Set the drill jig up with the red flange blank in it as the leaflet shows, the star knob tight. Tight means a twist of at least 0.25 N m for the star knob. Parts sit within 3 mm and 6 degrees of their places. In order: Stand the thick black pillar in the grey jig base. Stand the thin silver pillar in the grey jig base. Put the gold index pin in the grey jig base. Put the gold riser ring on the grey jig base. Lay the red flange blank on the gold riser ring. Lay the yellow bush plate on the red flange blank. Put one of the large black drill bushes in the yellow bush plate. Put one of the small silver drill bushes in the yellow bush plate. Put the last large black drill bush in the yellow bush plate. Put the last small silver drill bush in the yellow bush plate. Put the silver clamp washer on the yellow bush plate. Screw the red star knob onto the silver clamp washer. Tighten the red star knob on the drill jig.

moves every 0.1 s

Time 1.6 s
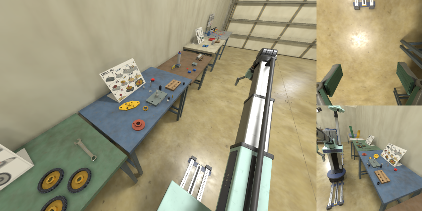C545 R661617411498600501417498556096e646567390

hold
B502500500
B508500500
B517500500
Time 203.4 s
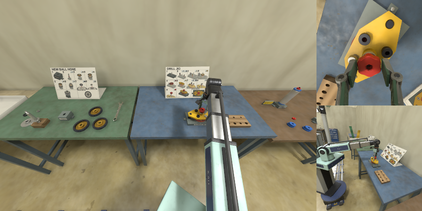C546 R583652385500600501445499584046e575599363

hold
hold
hold
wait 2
R500500500500494500500
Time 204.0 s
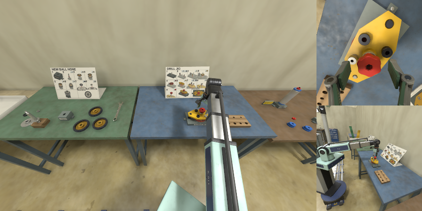C546 R583652385500600501446499584070e574599363

R500500500500474500500
R500500500500453500500
R500500500500438500500
R500500500500433500500
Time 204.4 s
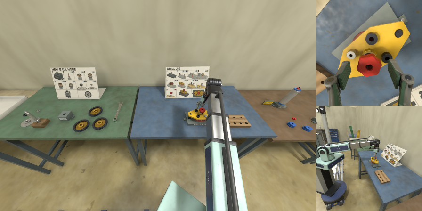C546 R583652386500600501414499551070e574599362

R501500500500437500500
R501500501500457500500
R500500501500478500500
hold
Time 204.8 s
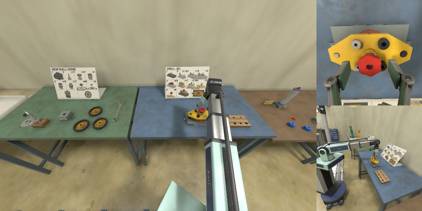C546 R583652388499600500400499496070e575599362

hold
hold
R500500499500501499460
R500500499500501500460
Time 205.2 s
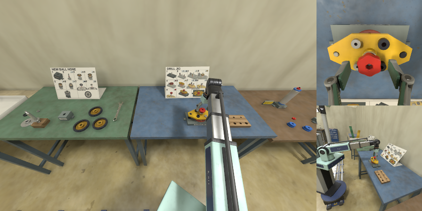C546 R583652388500600500400500495070e575599362

R500500500500500500460
R500500500500500500460
R500500500500500500490
R500500500500500500490
R500500500500500500490
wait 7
R500500500500501500500
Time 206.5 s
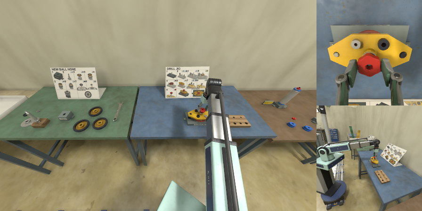C546 R583651388500600500400500495046e574599362

R500500500500505500500
R500500500500509500500
R500500500500512500500
R500500500500511500500
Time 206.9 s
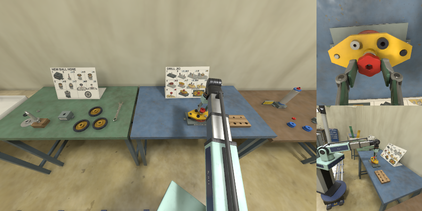C546 R583651387500600500400500503046e574599362

R500500500500509500500
R500500500500497500500
hold
R500500500500495500500
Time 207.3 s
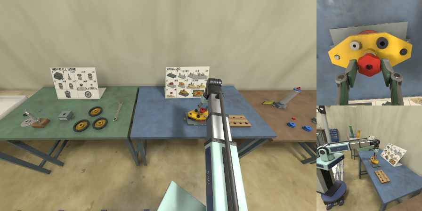C546 R583651387500600500400500504046e575599362

hold
hold
R500500500500498500524
hold
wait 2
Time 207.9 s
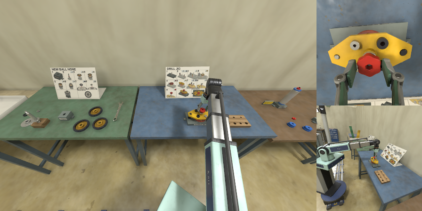C546 R583651387500600500400500503057e575599362

hold
hold
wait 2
R500497500
R500494500500500500505
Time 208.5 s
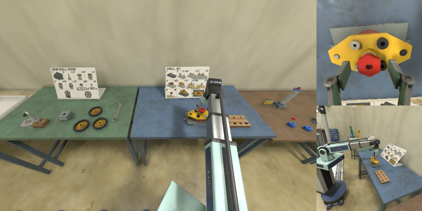C546 R583651387500600500400500502070e575599362

R500487500
R499480500500500500511
R499472499
R501466498500500500507
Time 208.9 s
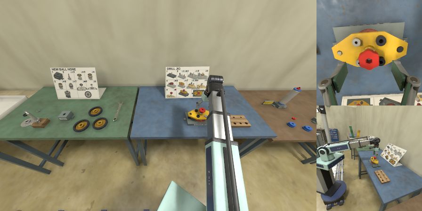C546 R583645387500600501400500502081e574593362

R505462492
R509462485499501501508
R514467476
R518474469
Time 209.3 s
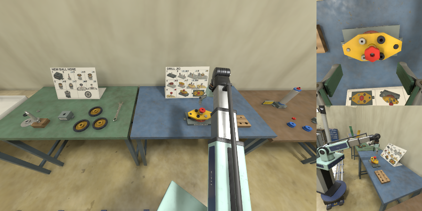C546 R585632383499600500400499503096e577582358

R520482466
R519485466
R517489472
R514491477
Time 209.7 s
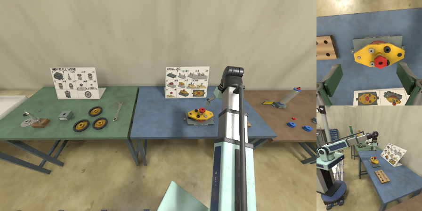C546 R592626371499600500400499503096e583577348

R510494484
R507496490
hold
hold
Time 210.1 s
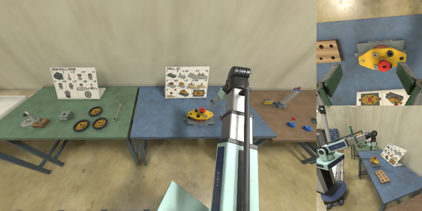C546 R595624367499600500400499503096e585576344

hold
hold
hold
hold
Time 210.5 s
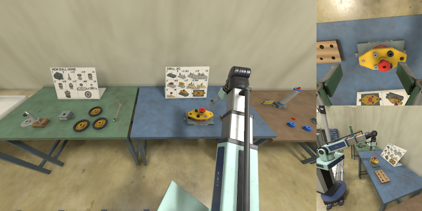C546 R595624367499600500400499503096e585576344

hold
hold
hold
hold
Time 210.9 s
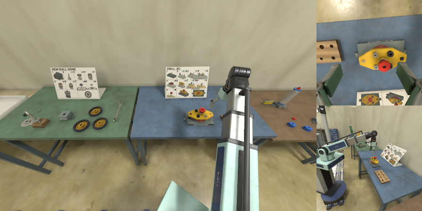C546 R595624367499600500400499503096e585576344

done
